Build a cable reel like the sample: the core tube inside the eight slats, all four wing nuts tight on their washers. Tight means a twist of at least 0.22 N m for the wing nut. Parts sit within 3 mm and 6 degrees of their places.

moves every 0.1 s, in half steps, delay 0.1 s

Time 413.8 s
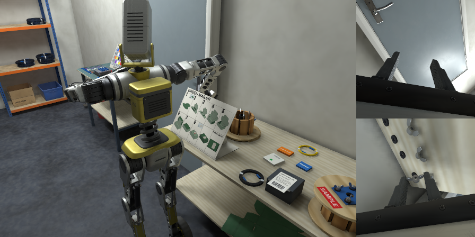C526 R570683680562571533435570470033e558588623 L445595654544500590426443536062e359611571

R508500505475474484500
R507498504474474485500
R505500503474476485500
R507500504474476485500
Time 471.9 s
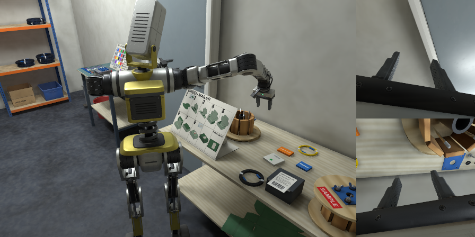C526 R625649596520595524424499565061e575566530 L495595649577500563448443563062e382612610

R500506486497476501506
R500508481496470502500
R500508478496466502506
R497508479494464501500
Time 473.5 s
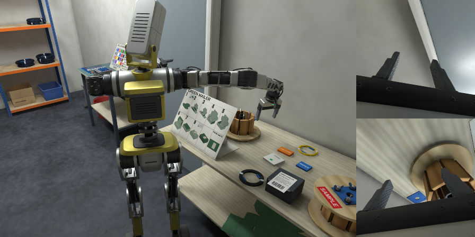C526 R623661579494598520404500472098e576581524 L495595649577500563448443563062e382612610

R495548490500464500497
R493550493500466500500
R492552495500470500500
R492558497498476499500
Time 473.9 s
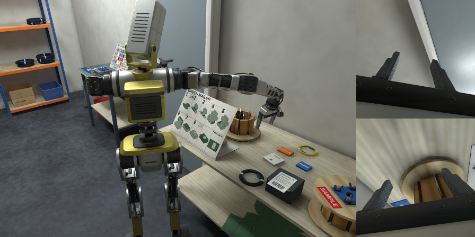C526 R622671577489598518415500448100e577588525 L495595649577500563448443563062e382612610

R493564500498484499500
R493562503500492500500
R496554507
R496540507
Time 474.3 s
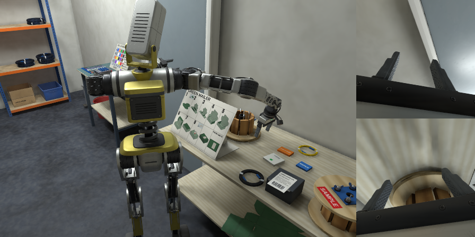C526 R620684577486598516422499437100e579595529 L495595649577500563448443563062e382612610

R498526503
R499512502
hold
hold
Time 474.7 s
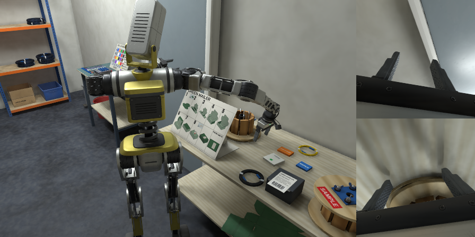C526 R619691578487598516422500437100e580598531 L495595649577500563448443563062e382612610

hold
R500504500
R499508502500498500500
R500512504
R498514506500498500500
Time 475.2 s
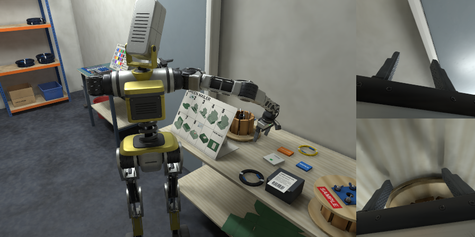C526 R619691578487598516423500437100e580598531 L495595649577500563448443563062e382612610

R497516508500498500500
R496516509
R496510507500498500500
R496504507
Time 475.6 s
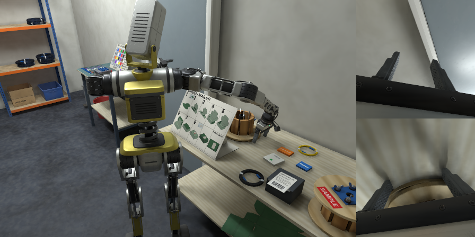C526 R619695580486598516424500436100e580600533 L495595649577500563448443563062e382612610

R495502508
R495502508
R494500506
R493500507
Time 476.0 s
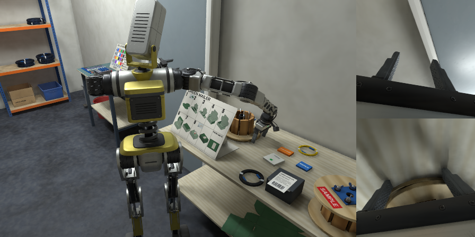C526 R618695582486598516424500435100e580601534 L495595649577500563448443563062e382612610

R491498511
R489498514
R489498514
R487500516
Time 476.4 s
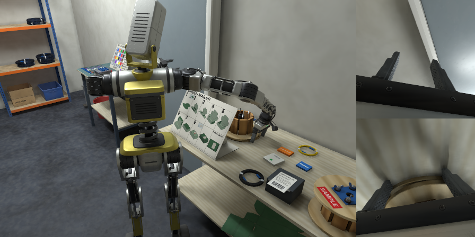C526 R616695583486598515424500435100e581600534 L495595649577500563448443563062e382612610

R486498515
R485498516
R487498516
R486500517
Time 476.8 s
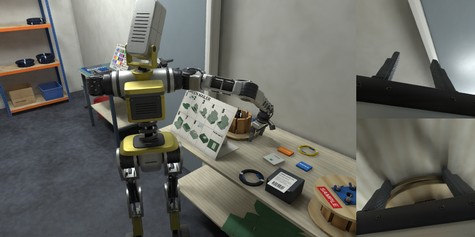C526 R614695585487598515424500435100e581599535 L495595649577500563448443563062e382612610

R489500514
R487500516
R487500516
R487502516500502500500
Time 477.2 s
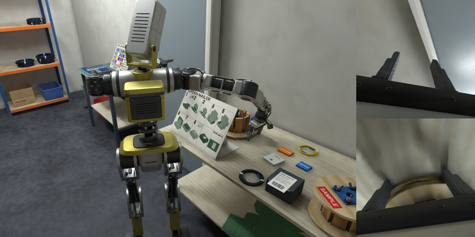C526 R612695588486598515424500435100e581599536 L495595649577500563448443563062e382612610

R486500515
R485498516
R484498518
R486500515
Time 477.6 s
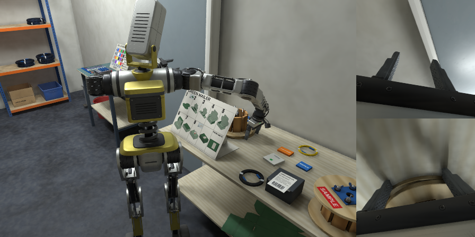C526 R609695591487598515423500436100e582598537 L495595649577500563448443563062e382612610

R487500513
R487498513
R487498516
R487500516
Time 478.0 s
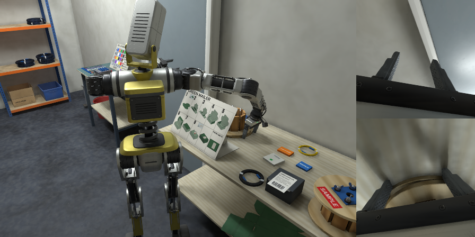C526 R606695594487598515423500436100e582597538 L495595649577500563448443563062e382612610

R487500516
R485500516
R484500518502500501500
R485500516
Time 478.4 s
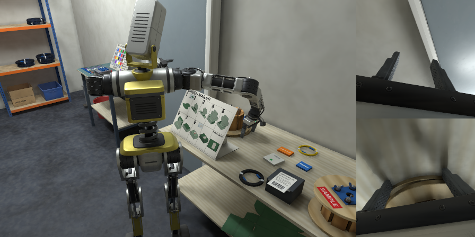C526 R604695596487598515423500436100e583597539 L495595648577500563448443563062e382612610

R485498516
R485498516
R485500519
R486500517
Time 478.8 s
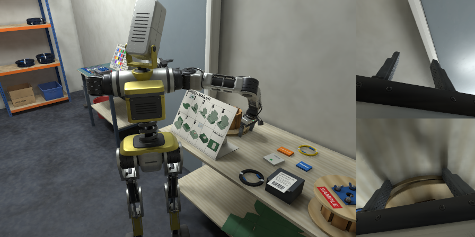C526 R602695599487598515423500436100e583596541 L495595649577500563448443563062e382612610

R486500517
R489498514
R489500514
R490500512
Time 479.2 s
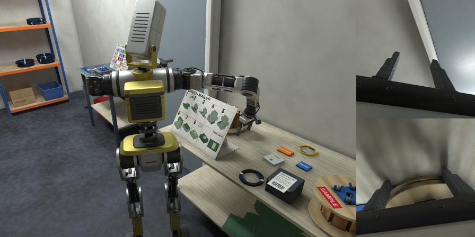C526 R599695602487598515423500436100e584596543 L495595649577500563448443563062e382612610

R493500507
R497500505
hold
hold
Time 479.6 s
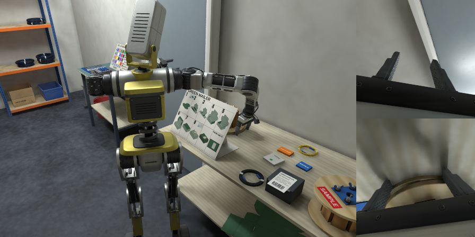C526 R598695604487598515423500436100e584596544 L495595649577500563448443563062e382612610

hold
hold
hold
hold
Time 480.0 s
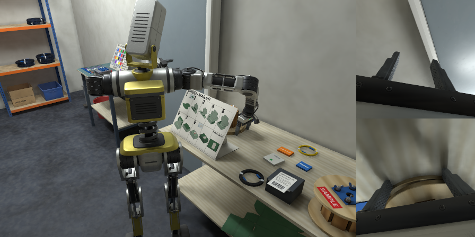C526 R598695604487598515423500436100e584596544 L495595649577500563448443563062e382612610

hold
hold
hold
hold
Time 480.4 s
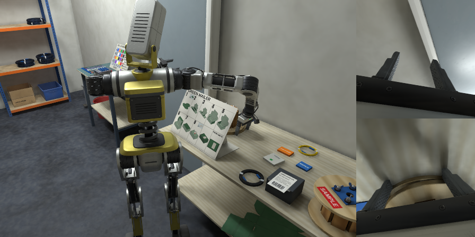C526 R598695604487598515423500436100e584596544 L495595649577500563448443563062e382612610

hold
hold
hold
hold
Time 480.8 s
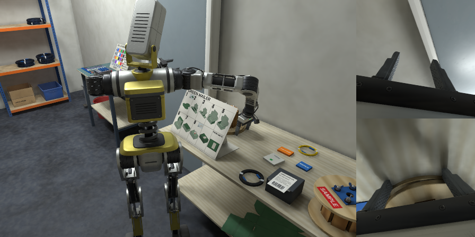C526 R598695604487598515423500436100e584596544 L495595649577500563448443563062e382612610

hold
R498500503
R497500505
R495500508
R492500509
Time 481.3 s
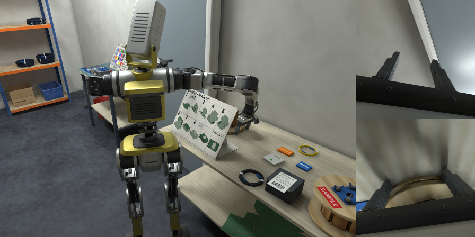C526 R597695604487598515423500436100e584596544 L495595649577500563448443563062e382612610

R490500512
R487500516
R486500517502502501500
R487500516
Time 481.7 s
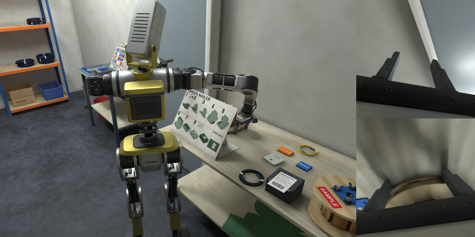C526 R595695607487598516423500436100e584595545 L495595649577500563448443563062e382612610

R487500516
R488500518
R486500517
R486498517
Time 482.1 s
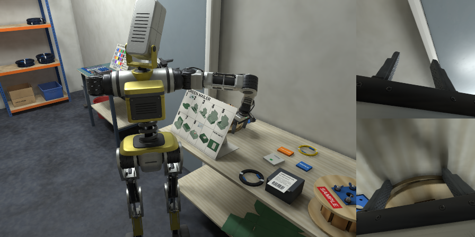C526 R593695610487598516423500436100e585595547 L495595649577500563448443563062e382612610

R486500517
R486500517
R487500516
R489500514500500500500
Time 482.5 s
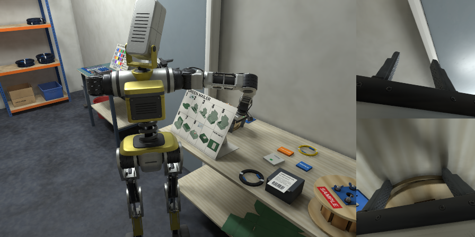C526 R590695613487598516423500437100e585595550 L495595649577500563448443563062e382612610

R487500516e503490521
R487500516e503488521
R486500517e501492520
R486500517e501494517
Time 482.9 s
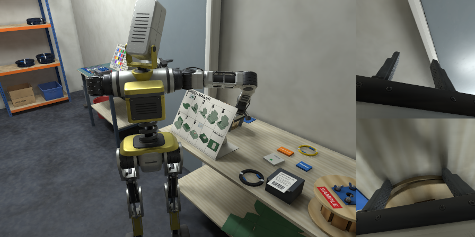C526 R588695616487598516423500437100e585593554 L495595649577500563448443563062e382612610

R486500517e501492520
R487500516e501494517
R486500517
R485500519
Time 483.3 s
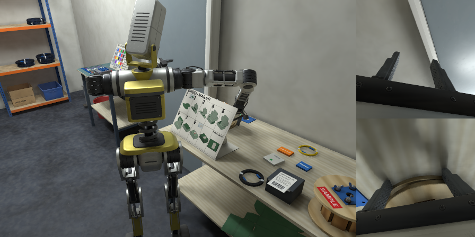C526 R585695619487598516423500437100e586592558 L495595649577500563448443563062e382612610

R486500517
R489500517500502500500
R489498517
R488498518
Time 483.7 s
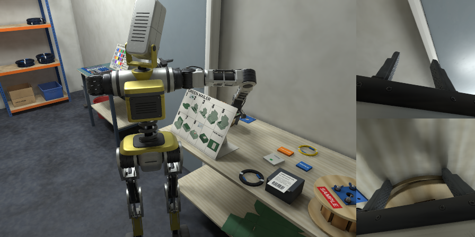C526 R583695622487598515422500437100e586592561 L495595649577500563448443563062e382612610

R489500517
R488500518
R487500516
R487500516
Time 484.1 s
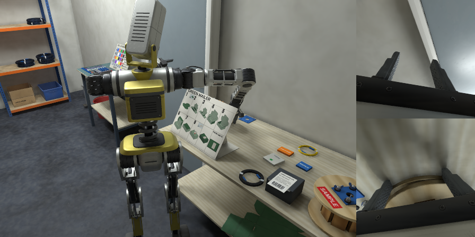C526 R580695625487598515422500437100e586592564 L495595649577500563448443563062e382612610

R486500517
R488500518
R488498518
R488498518
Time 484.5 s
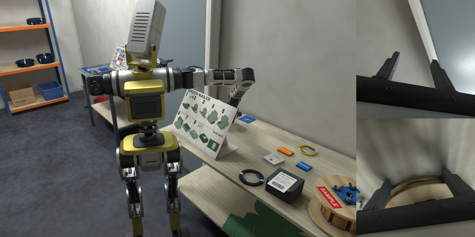C526 R578695629487598515422500437100e585592567 L495595649577500563448443563062e382612610

R486498517
R487498516
R487500516
R486500517
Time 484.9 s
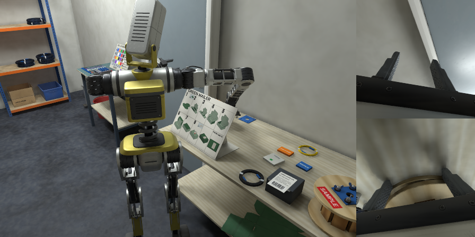C526 R575695632487598515422500437100e585593570 L495595649577500563448443563062e382612610

R488500518
R488500518502502501500
R487498516
R487500516
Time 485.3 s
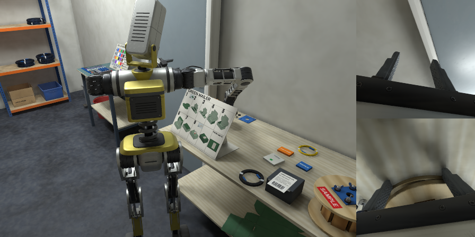C526 R573695635487598516422500438100e585593573 L495595649577500563448443563062e382612610

R486500517
R486500517
R485500519
R485500519
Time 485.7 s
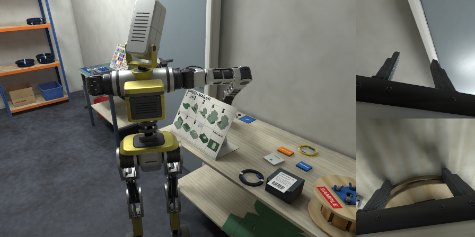C526 R570695638487598516421500438100e584593576 L495595649577500563448443563062e382612610

R486500517
R489500517
R489500517
R490500515
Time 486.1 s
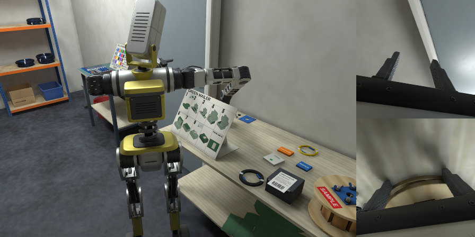C526 R567695642487598516422500438100e583594579 L495595649577500563448443563062e382612610

R492500512e498508506
R493500510
hold
R497498505
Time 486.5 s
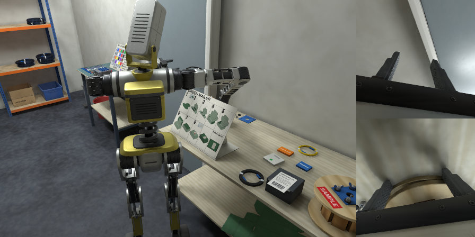C526 R566695644487598516422500438100e583595581 L495595649577500563448443563062e382612610

hold
hold
hold
R502498501
R505494496
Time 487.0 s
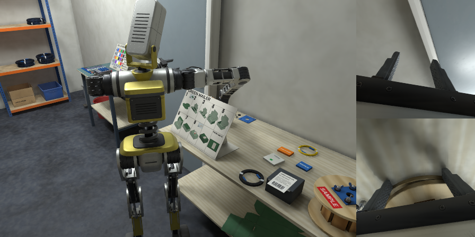C526 R566695644487598516422500438100e583595581 L495595649577500563448443563062e382612610

R508484491
R511472486
R511458486
R509446489
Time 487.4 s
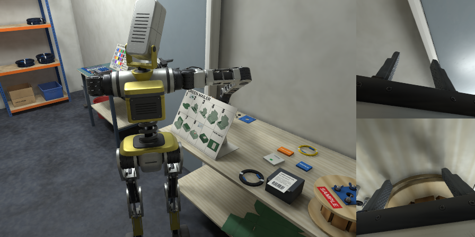C526 R567691642487598516422500438100e584594577 L495595649577500563448443563062e382612610

R505432496498502499500
R503426499498506499500
R498424503497510498500
R493424507495514497500
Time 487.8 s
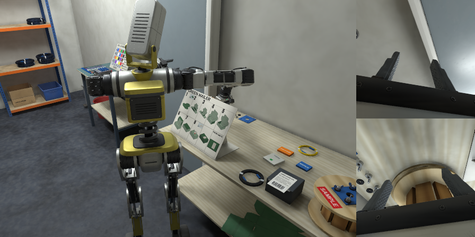C526 R568676641488598516420500440100e585593568 L495595649577500563448443563062e382612610

R490426512493518496500
R489430517491522496500
R484436521491524496500
R479444525491526496500
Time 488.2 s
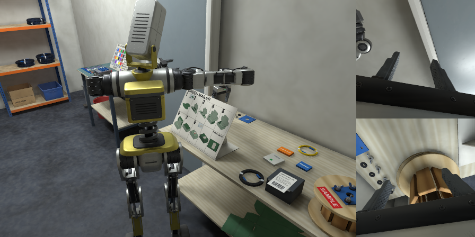C526 R566660644493599512412500452100e585592567 L495595649577500563448443563062e382612610

R472458529492526497500
R464474537492528497504
R457488544492530497500
R451498550494530498500
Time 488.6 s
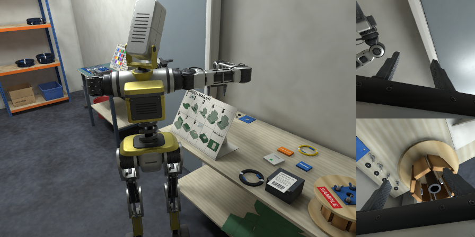C526 R560652651497600507404499471104e584591577 L495595649577500563448443563062e382612610

R450502548494530498500
R452502548494530498500
R457502544494526498500
R462502537496522500503
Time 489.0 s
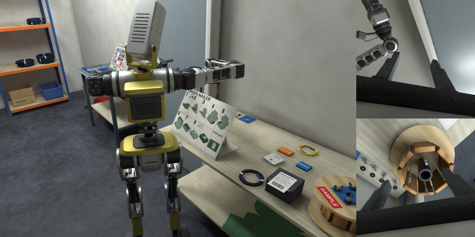C526 R549652661500600502400500494104e578590592 L495595649577500563448443563062e382612610

R472502525497516501500
R483502515497510501500
R493502507498504499495e491492511
R498502503500502500500
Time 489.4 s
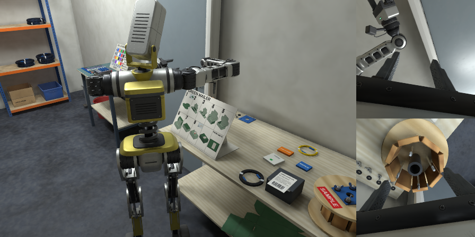C526 R544653666500600500400500504107e574590600 L495595649577500563448443563062e382612610

R500500500
hold
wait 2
R500502500
R502508501500500500503
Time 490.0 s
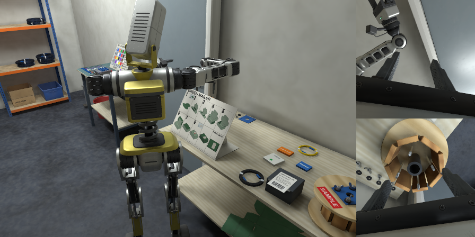C526 R544653666500600500400500505102e573589601 L495595649577500563448443563062e382612610

R503516499
R503520499500500500495
R503524499
R503524499501500498500
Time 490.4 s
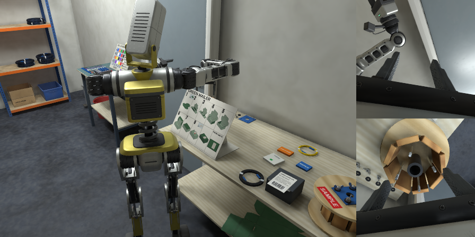C526 R544656666500600500400500505100e573590601 L495595649577500563448443563062e382612610

R503522499
R500520500
R500518500
R500514500
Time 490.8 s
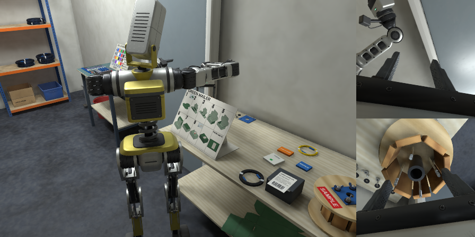C526 R545661666500600500400500505100e573591601 L495595649577500563448443563062e382612610

R500510500
R500508500
R500504500
hold
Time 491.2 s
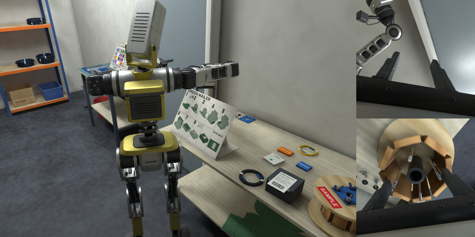C526 R545663666500600500400500505100e573592602 L495595649577500563448443563062e382612610

hold
R498500499500500500496
hold
hold
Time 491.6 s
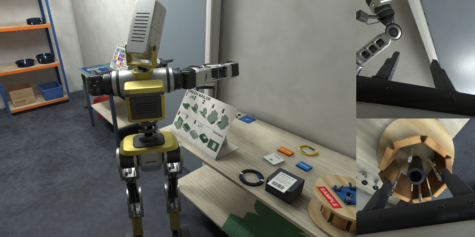C526 R545663666500600500400500505096e573592602 L495595649577500563448443563062e382612610

R500500500
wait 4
R500500500500500500497
hold
hold
R500500500500500500497
